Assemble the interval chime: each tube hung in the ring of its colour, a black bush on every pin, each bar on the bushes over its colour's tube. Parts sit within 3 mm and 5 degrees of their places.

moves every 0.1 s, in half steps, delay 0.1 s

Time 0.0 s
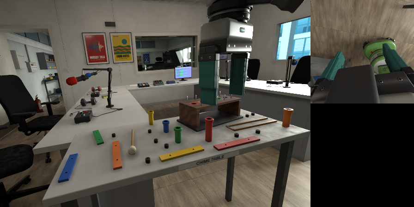C515 R535520322500600500578500562094e543496248

hold
B502501500
B507502500
B514505500
B521507500
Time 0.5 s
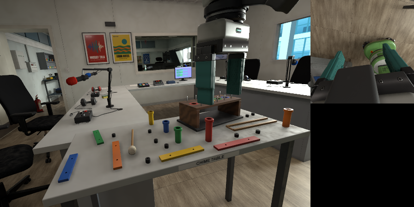C515 R533520324500600500578500562094e541496249

B527509500
B532511500
B535512501
B537512501
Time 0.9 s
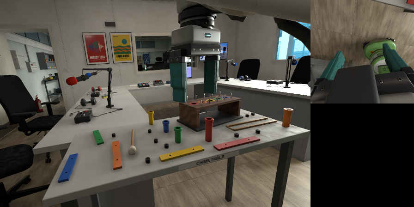C515 R520520332500600500578500563094e527496258

B538513500
B538513500
B536512500
B533511500
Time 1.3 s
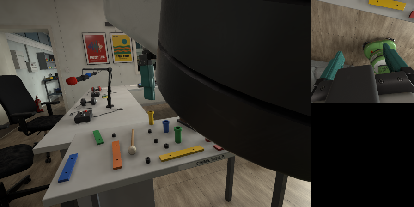C515 R506520340500600500578500563094e516496265

B528509500
B522507500
B516505500
B509503500
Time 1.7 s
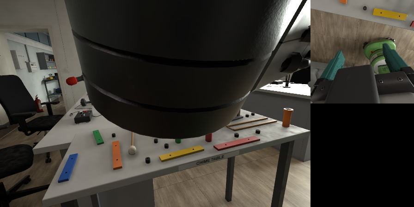C515 R497520347500600500578500563094e505496272

hold
hold
hold
R500498500
R500488500e500490500
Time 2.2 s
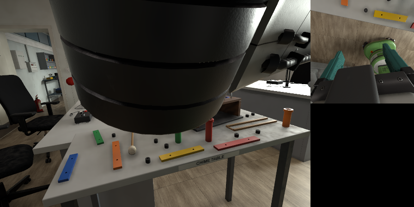C515 R495520348500600500578500563094e503496274

R500474500e500474500
R500462500e500462500
R500462500e500462500
R500472500e500472500
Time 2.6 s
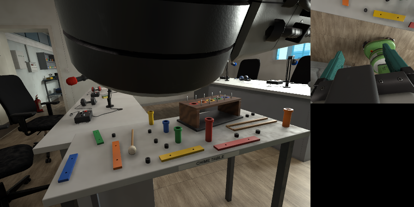C515 R495512348500600500578500563094e503489274

hold
hold
R517506513500500500460e496492503
R533512526500502500460e491486516
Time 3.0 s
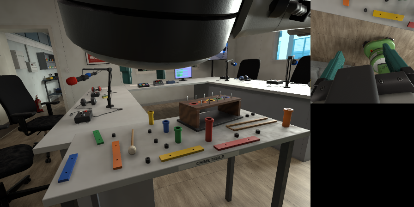C515 R496511348500600500578500563094e503488274

R551520544500504500460e481500532
R565526555500506500500e472524556
R572530562500508500460e468520569
R575532566500508500467e468502569
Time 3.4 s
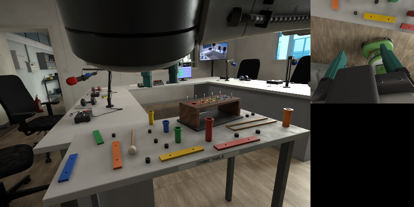C515 R507516358500600499580501560078e499489281

R575532566502508498500
R575532566502508498500
R577532563500506500500e475498594
R577532563500506500500e480490599
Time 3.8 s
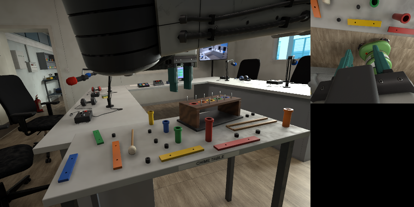C515 R526525374500600499584501555050e491490303

R575536564502508500500e486496602
R573540564502508498500e493498605
R570542560500508498500e496494600
R568546559500508500500e505500603
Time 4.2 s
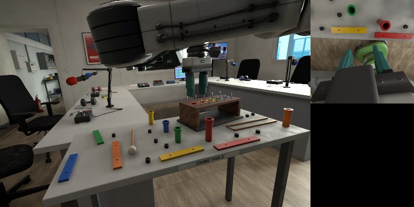C515 R540532386500600499586500550050e489489321

R565556555502508500500e513520595
R558564550502506500500
R543562537502506500500
R529558523
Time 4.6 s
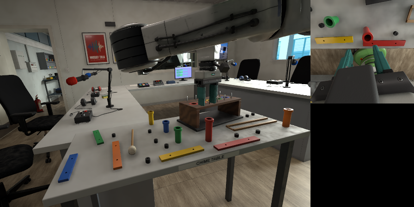C515 R554546399500600500589500545050e492494344

R514544512500502500500
R505528505500502500500
R500512500
R500504500
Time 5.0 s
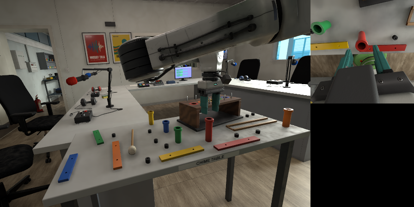C515 R555553400500600500590501544050e494499346

hold
hold
R498512498
R498526498
R498534500
